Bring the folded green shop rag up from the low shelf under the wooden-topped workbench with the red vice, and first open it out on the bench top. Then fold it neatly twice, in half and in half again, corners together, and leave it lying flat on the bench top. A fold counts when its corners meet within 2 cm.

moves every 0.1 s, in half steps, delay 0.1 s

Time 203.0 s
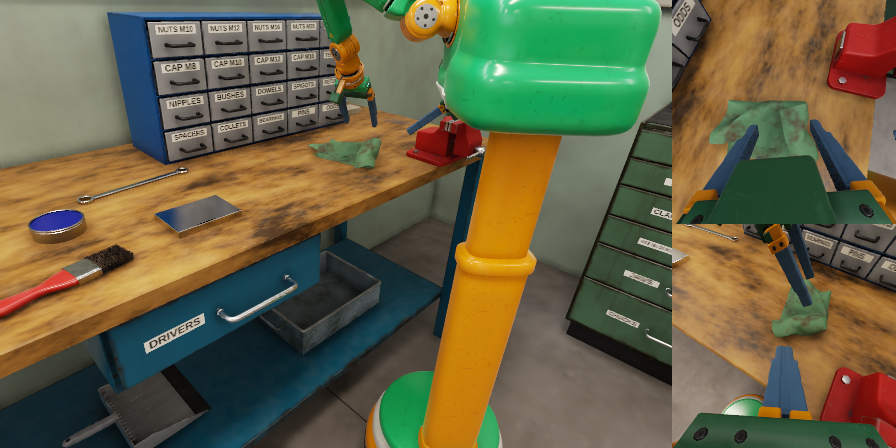C528 R549575515430568522530500595000e638543518 L520574538525583550591497459070e494481484

L507488507505502482500
L505496504502502484500e481540460
L501508502496502491500e481548467
L493520500492500498500e484552475
L484526501491500504500e488548489
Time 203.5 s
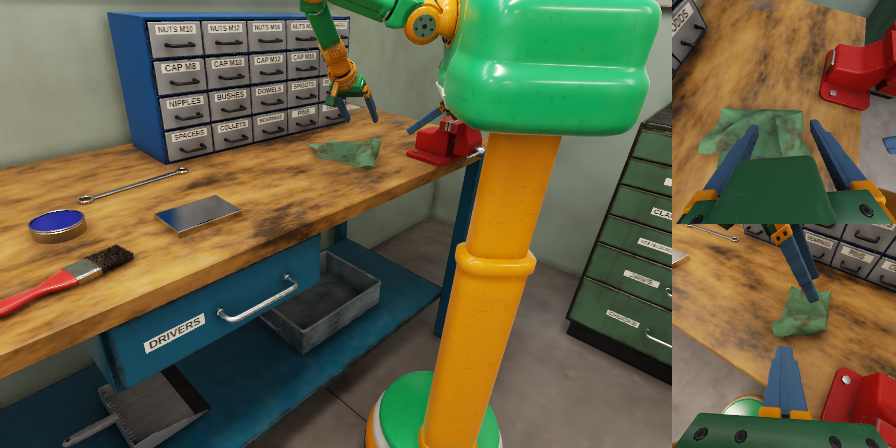C528 R549575515430568522530500595000e638543518 L520574540536578550590486458070e489491474

L477526505491498508500e492542498
L477522505492496510500e493534497
L480518506495494511500e497524502
L488508503498496508500e498512501
Le500506500
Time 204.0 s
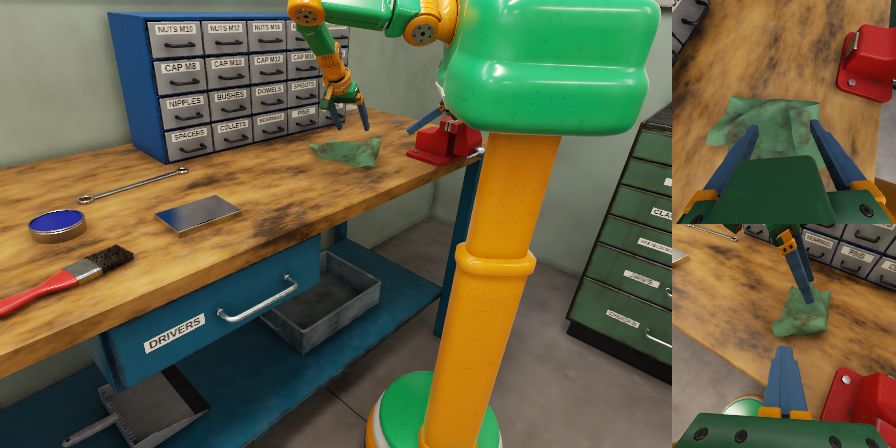C528 R549575515430568522530500595000e638543518 L514580541529584546592489462070e487501473

hold
hold
L503502498500500500460
R509500492499498498500 L504508499500500500460
R519502485499494498500 L506516501500500500460
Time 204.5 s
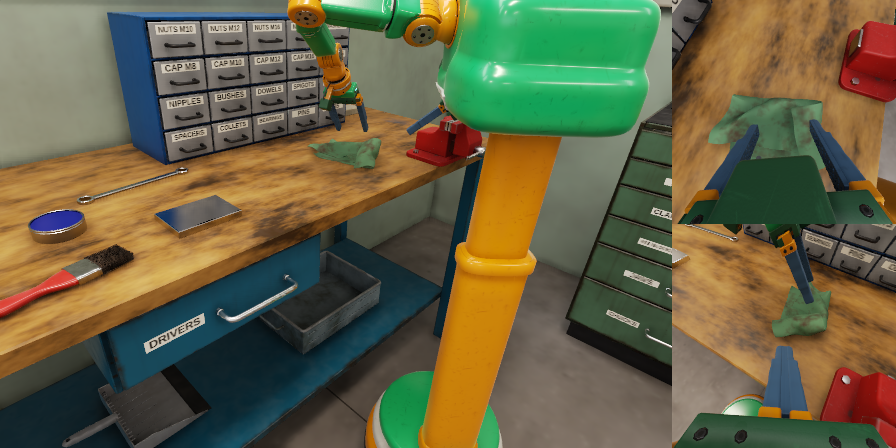C528 R549575515430568522530500595000e638543518 L514581541528584546592489462058e487502473

R529504479501492497500 L509528503500500500460
R534506475499490496500e527488501 L513538501500502500471
R528506481e523488502 L510538501
R518504488499496498500 L506532498
L503528498
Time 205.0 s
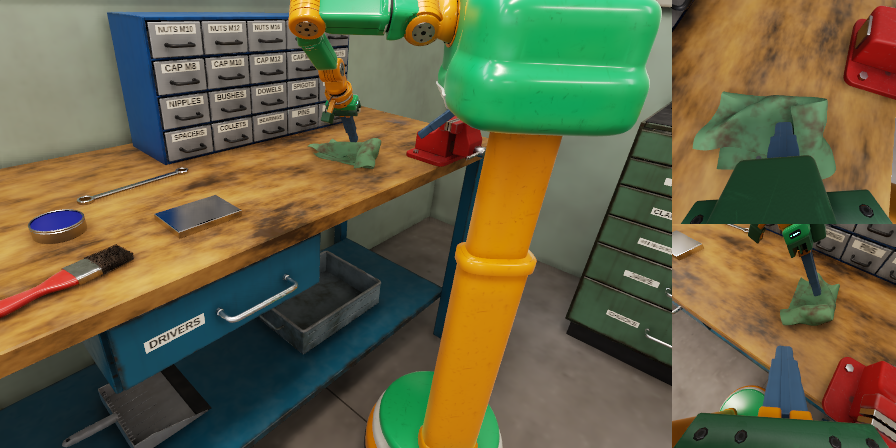C528 R556576511430569517524500597000e644541518 L516589543529584545592489461000e486507477

L501526497
L501522497
L501520497
L501516497
L503510498
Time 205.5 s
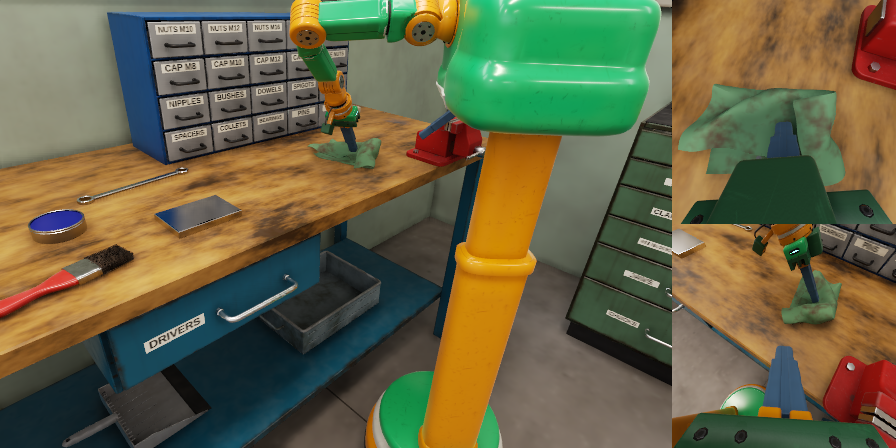C528 R556576510430570517523500597000e645541518 L515596543529584545592489462000e486512479

hold
hold
hold
L501502497
L502506499
L503510498
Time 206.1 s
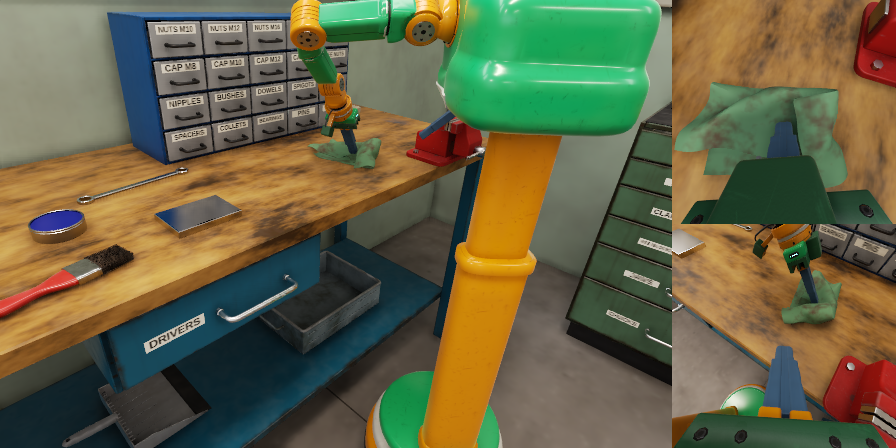C528 R556576510430570517523500597000e645541518 L515597543529584545592489462000e487513479

L503510498
L505506497500500500513
L508502495
L513500494500500500521
L514500493
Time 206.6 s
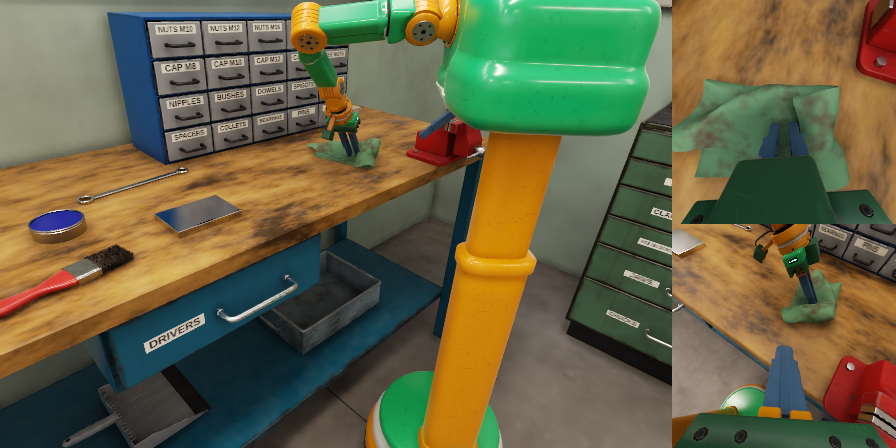C528 R556576510430570517523500597000e645541518 L516599542529584545592489462013e487514480

L514502493498500501513
L519502492
L519502492500500500513
L518502491
L518502491499500498513
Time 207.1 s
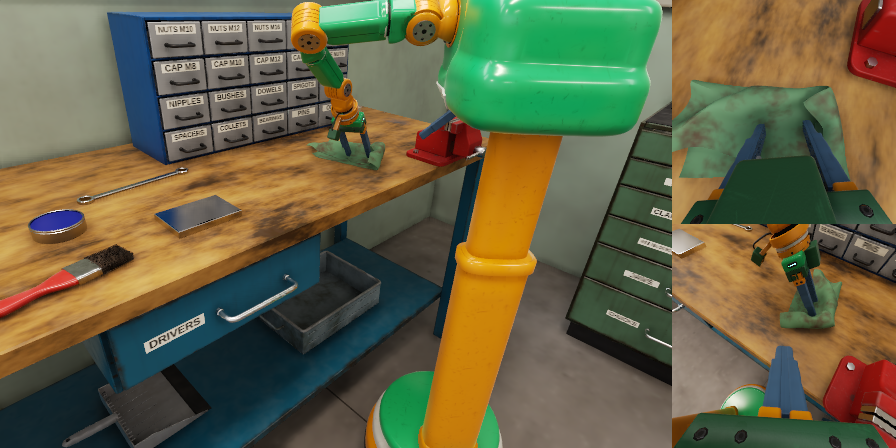C528 R556576510430570517523500597000e645541518 L520599541528584546592490462053e487514480

L519502490
L518504491500500500514
L518502491
L516502492
L513502494
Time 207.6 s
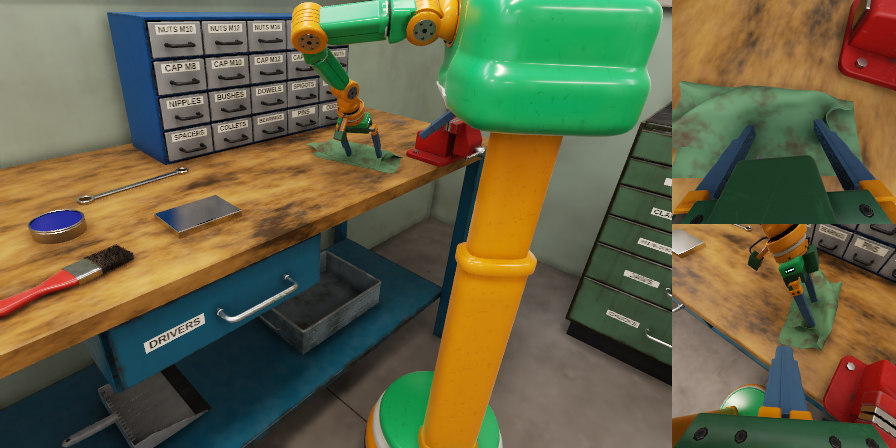C528 R556576510430570517523500597000e645541518 L523598539528584546592491462080e487514480

L508502495
hold
L507502496
hold
hold
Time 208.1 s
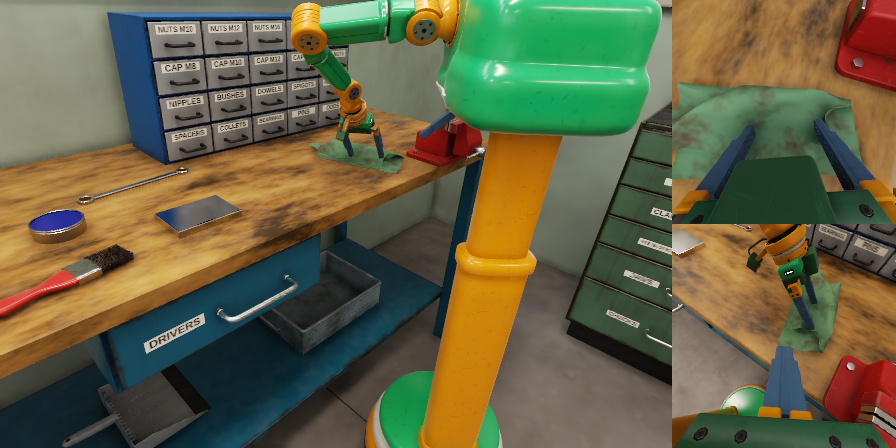C528 R556576510430570517523500597000e645541518 L524598539528584546592491462080e487514480

hold
L503496498498500497500
L503486498498500497490
L494470499499500498460
R501500497 L480456499500500500460
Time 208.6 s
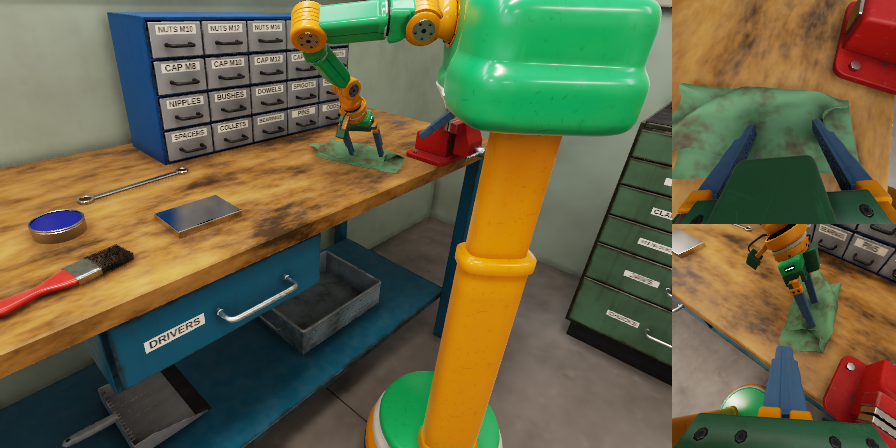C528 R556576510430570517523500597000e645541518 L524596539529584545592489462065e487514479

R491506501 L458456499501500502460
R478512507501504497500 L440468496501500504464
R462522515498506494500 L421488497503500508500
R449528521498508494500 L411506496505500511500
R443534526498508494500 L420520495505500511500
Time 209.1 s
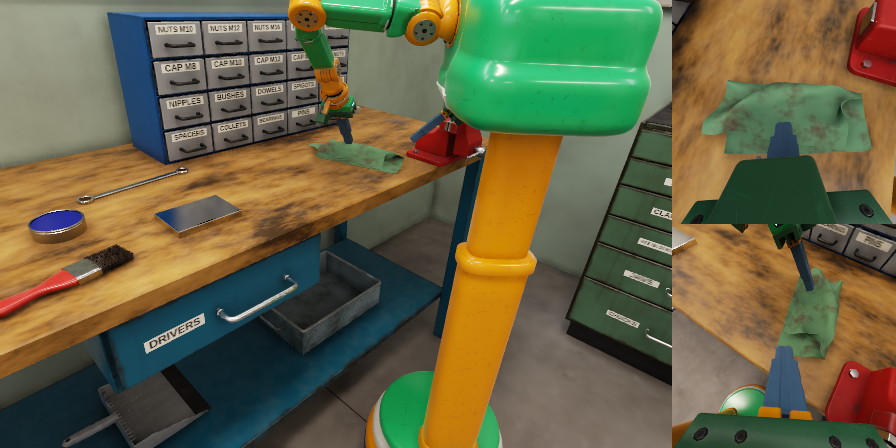C528 R550580513433572518526500597000e639542518 L509589538526585546592493462000e486503475

R443536526499506496500 L439526495504500509500
R448536522499504498500 L465532494
R454536521 L487536494
R468528516 L497530495
R481516510 L499518496
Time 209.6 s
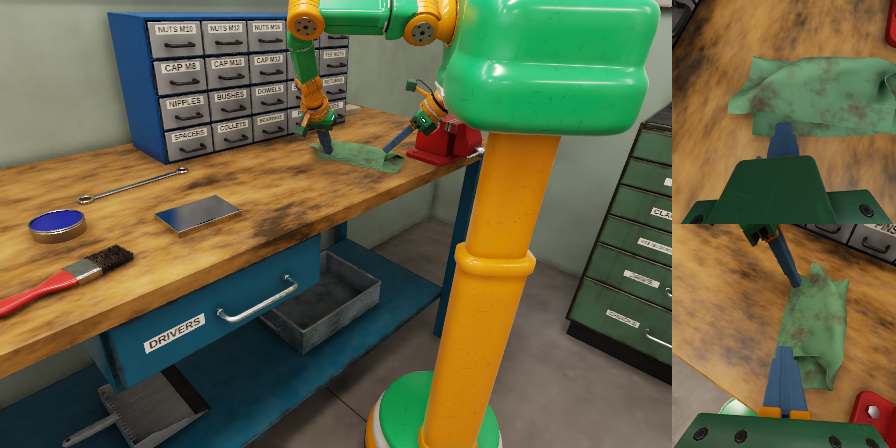C528 R535590519436575520530500595000e624544517 L498597538522585548592498461000e486507475

R492506503
R500502500 L503502498
L503500498
hold
hold
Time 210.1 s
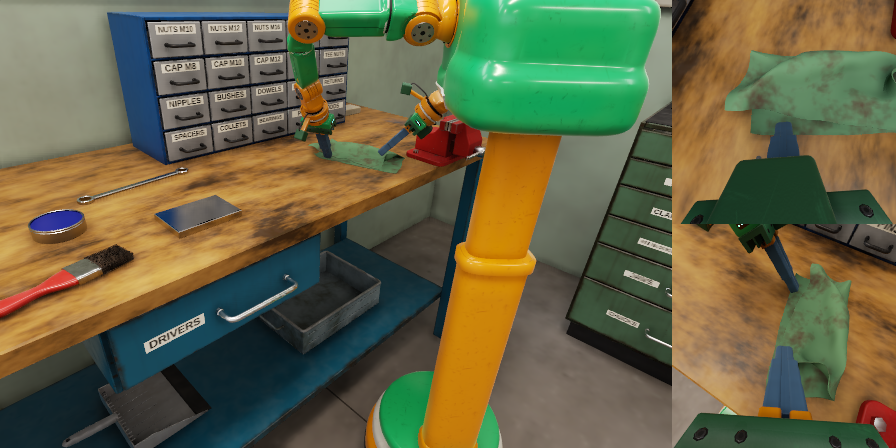C528 R533592520436574520530500595000e622545516 L497599537522585548592498462000e486509476

R498508501 L503498501501500502500
R493518504
R491528508 L506498501502498503500
R491534508
R493530504 L504498502
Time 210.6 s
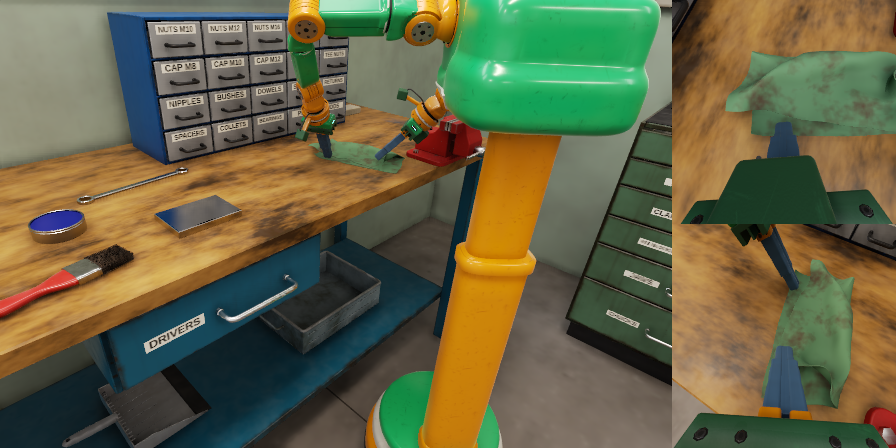C528 R531597522436574520530500595000e620545515 L497599538520585549593500462000e486509476

R498518501
hold
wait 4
L504500499
hold
L506498498
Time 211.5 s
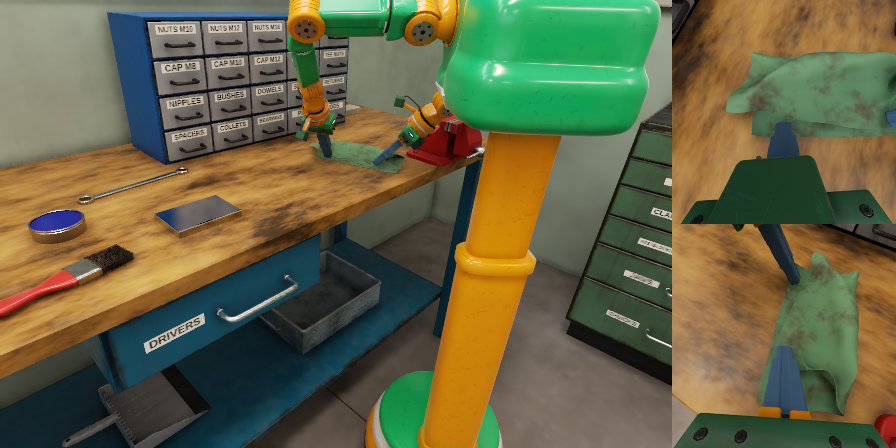C528 R530600523436574520530500595000e619546513 L497599538520585549593500462000e486509476

hold
L504498499
hold
R502502499 L504502499
R502506499 L503504498
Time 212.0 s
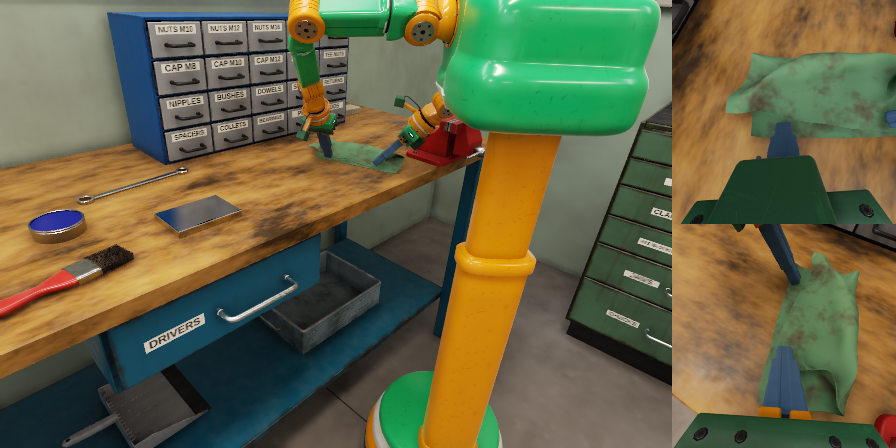C528 R530600523436574520530500595000e619546513 L498599538520585549593500462000e486509476

R502506496 L503504498
R505506497 L504504499
R508506495 L503504498
R514504493
R518502491 L502502499
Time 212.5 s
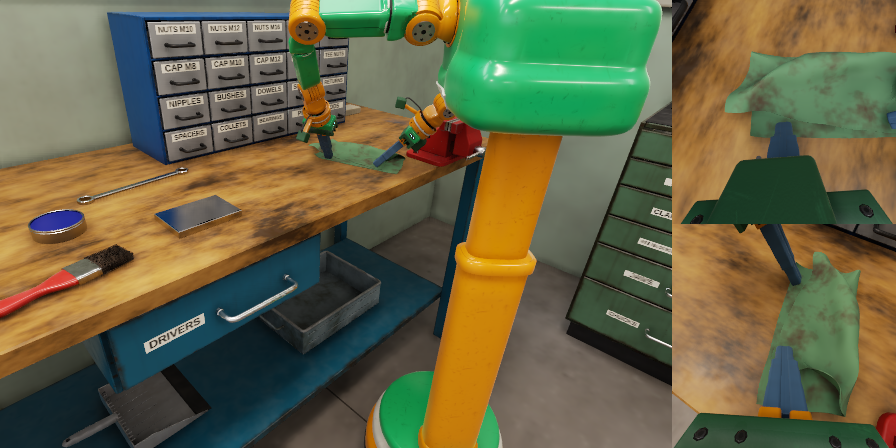C528 R531601522435574520530500596000e619547513 L498599538520585549593500462000e486510477

R518504491
R518504491
R519502490
R519502490 L502500499
R518504491
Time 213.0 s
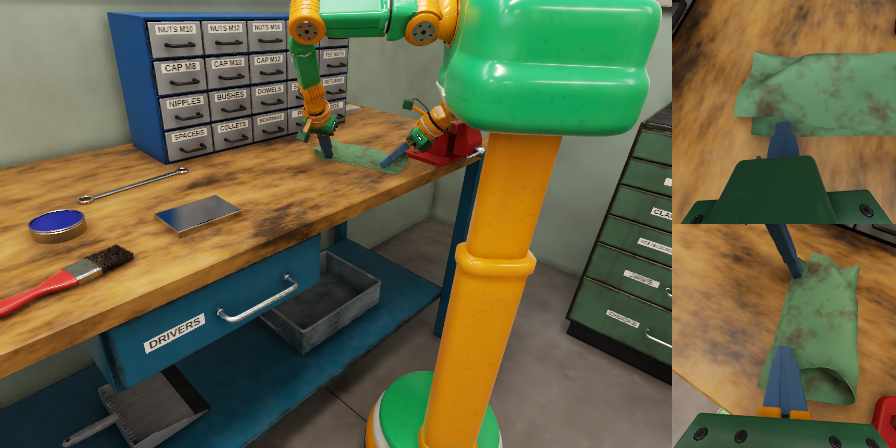C528 R535601520436574520530500595000e623548512 L498599538520585549593500462000e486510477

R517504489
R518502488
R519502490
R518502491
R512502492
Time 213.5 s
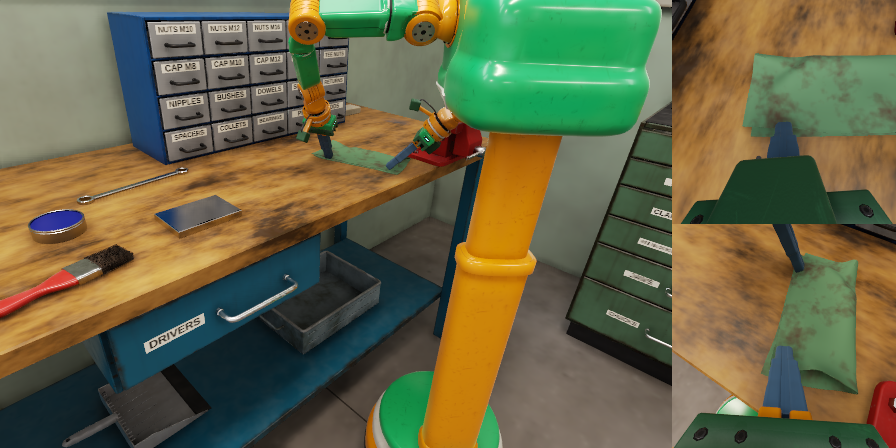C528 R539601518436574520530500595000e627549512 L498599538520585549593500462000e486509477

hold
hold
hold
R503494498e494492509 L502494499
R503482498 L499484498500502500540
R503456501501502502500 L498468504502504499540
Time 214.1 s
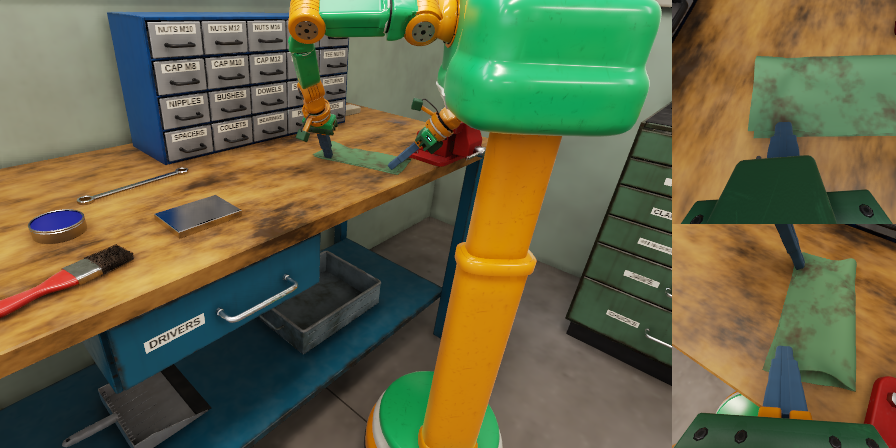C528 R540600517436574520530500595000e628549512 L498599538520585549593500462000e486509476

R503432505503504505500 L495452515502504496540
R506414513504506509500 L493446533500508493523
R507410517504508514500 L492450546499510491500
R505428518506508513500 L493462543502508492500
R502452513504506509500 L494474530501506494500
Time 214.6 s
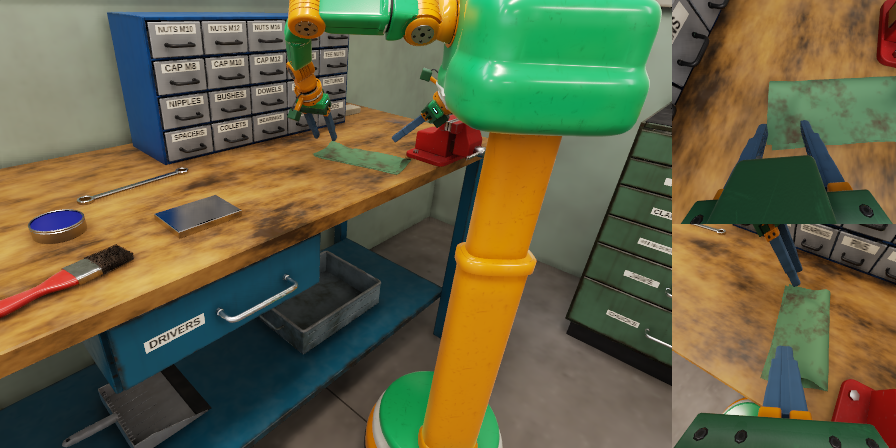C528 R541580520432569525534500594000e631545517 L495586546528584547590495456044e486507476

R501474504502504506500 L497486514501504497500
hold
L503498498
R503500498
R504502499500500500540 L502500499502500499497
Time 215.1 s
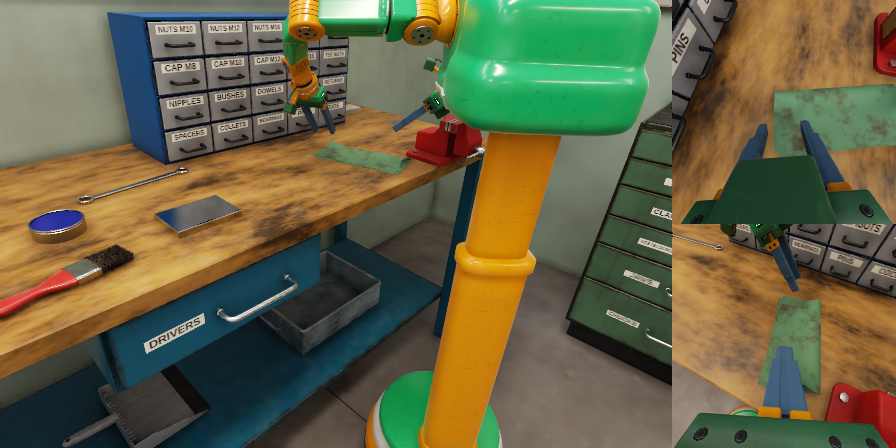C528 R541575522430566528537500593000e631544517 L494584548531583547588493454044e486509478

R508512504499502496540 L502506499503500498500
R515526512496506491540e496494505 L502514499506498498500
R523546521493510486536 L502524499509498496500
R529562526491512479500 L502534499511498495500
R530566523492510481500 L502536499509498496500
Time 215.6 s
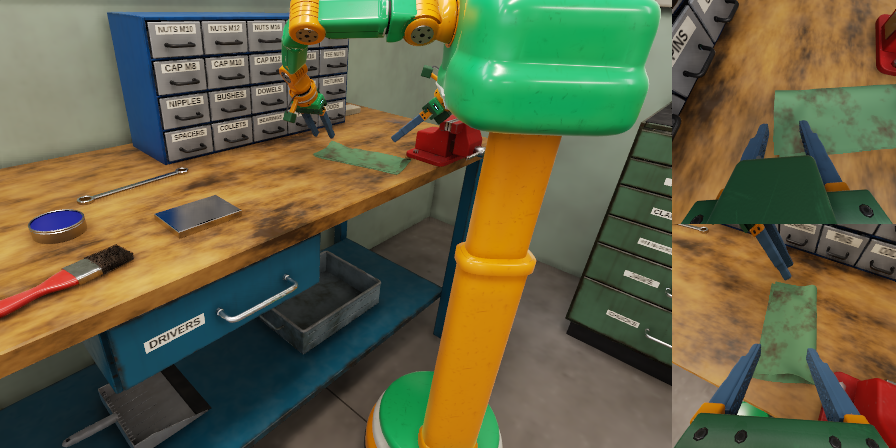C528 R544583526437573528541500591062e632544518 L494588549533579552588493454041e486510478

R524560518494508487500 L501536497506498498500
R514550510 L501530497
R508538504501502497500 L502526496
R506528501 L504520495500500500500
R503518501 L503512498
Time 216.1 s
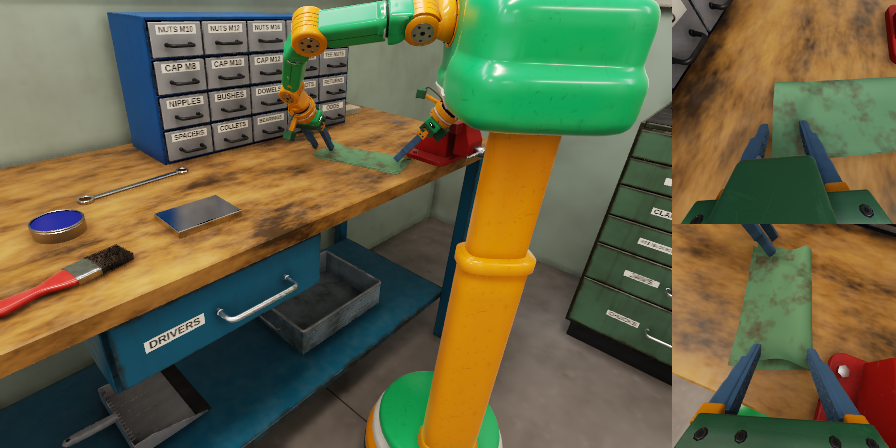C528 R548597529445579529546500589062e632546516 L494597549534576555589493455041e487516481

hold
hold
hold
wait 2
L501500497
hold
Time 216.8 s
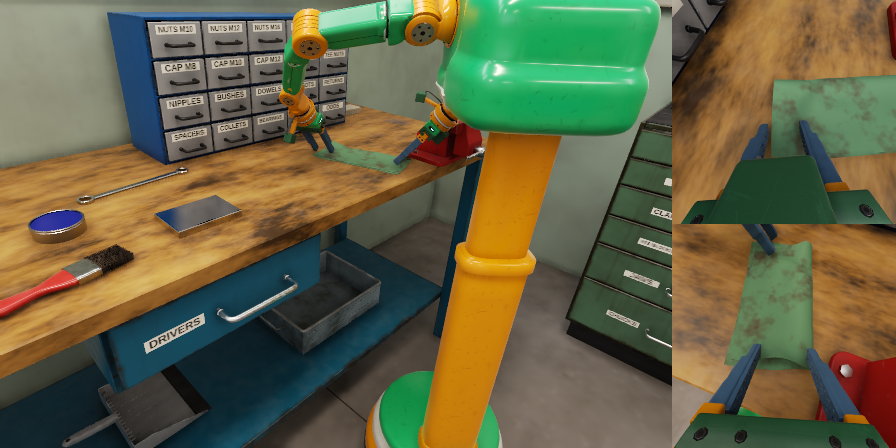C528 R548599530445579529546499589062e632547515 L494598549534576555589493455041e487517482

L501498497
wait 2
R502502499
R498506497 L503504498
R494512494 L503508498
R495512496 L502508499
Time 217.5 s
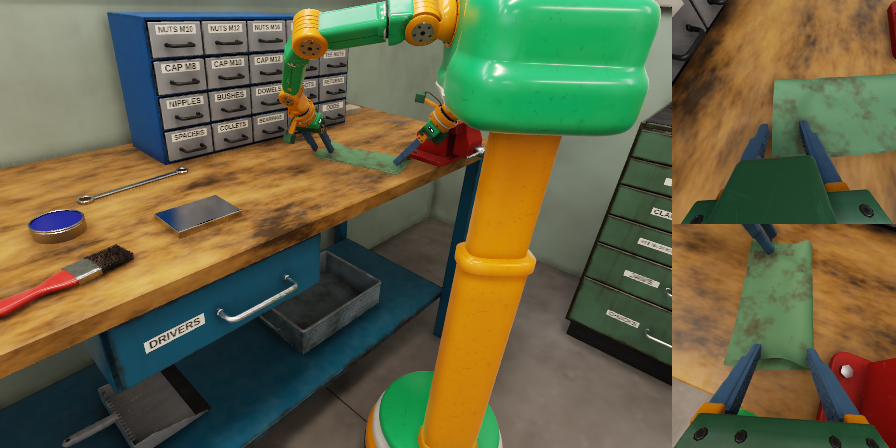C528 R548599530445579529546499589062e631547515 L494598549534576555589493455041e487517482

R499512498 L501508497
R502512499
R500512500499500498500 L502506499499500498494
R500508500 L503506498
R502508499499500498505 L507506496497500499488
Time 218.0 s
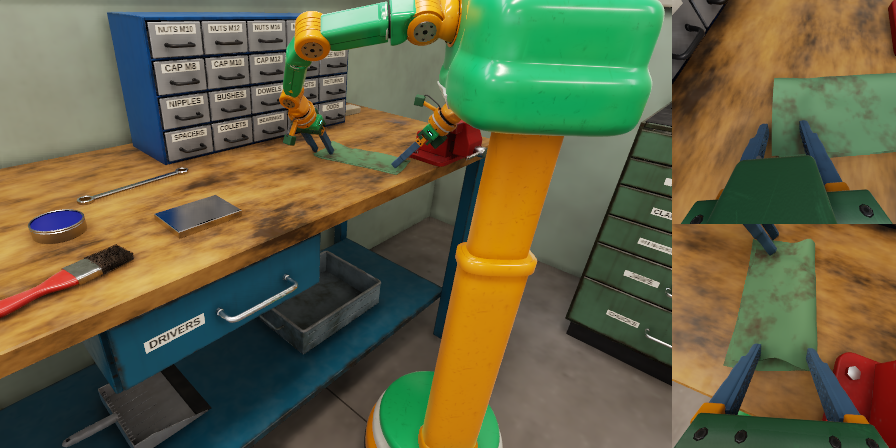C528 R547601529444578529546500589062e630548514 L494599549534576556589494455040e488518482

R501506497 L510506493
R502506496501500497504 L510504493498502501490
R499506496 L510504493498502501490
R499504496499500498505 L508506497500500500492
R499506496 L507506496
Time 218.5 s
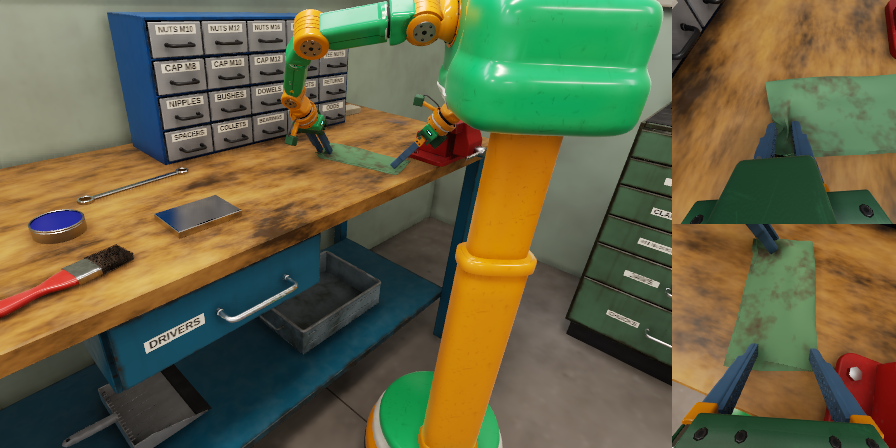C528 R546601529445578529546500589069e630548514 L495599548534576555589494454020e487517482

R501506494 L508504495498500501493
L509504496
L508506497498500501495
L508506495
L508504495
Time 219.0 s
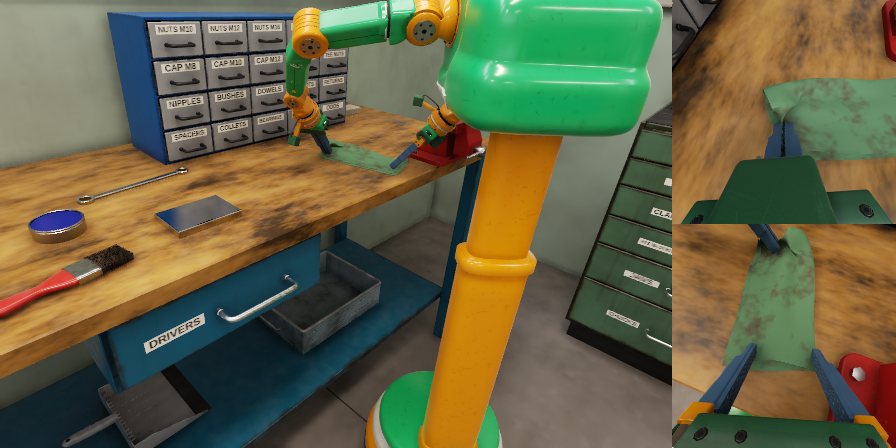C528 R546601528444578528546500589074e630548514 L497599547534576555589494454002e487517481

L508504495
R503504498501500497500 L508504495
L507506496
R502506499 L507504496
hold
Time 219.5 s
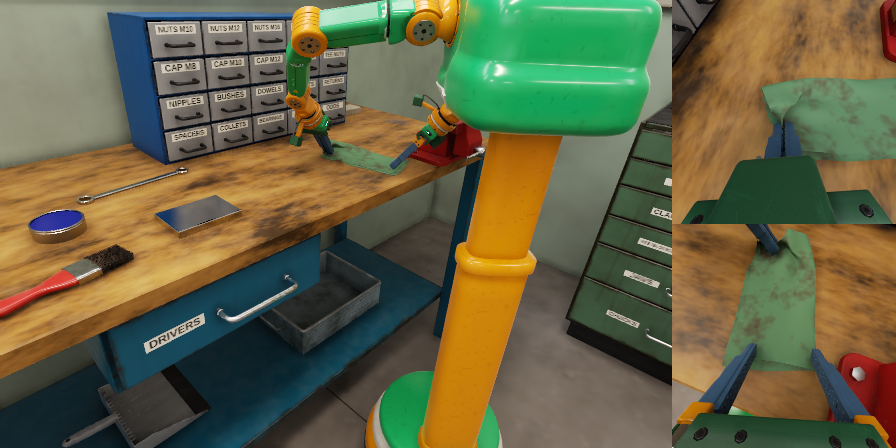C528 R546601528445578529546500589074e630548514 L498599547534576556589494455002e487516480

hold
hold
R502502499
R503496498
R501486497 L502500499499502498500
R502476499499500498460 L498498501
